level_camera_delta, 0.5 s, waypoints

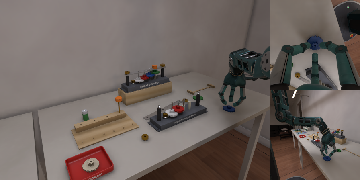R 453 414 772, 0 100 0, -50 0 -87, 29, tips 0 -23 152, 20 12 153, -20 12 153. Base. Camera 1257, -1 40 92, 100 3 0

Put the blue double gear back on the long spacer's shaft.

R501521500500500500501i500499500m500500500 B500500500
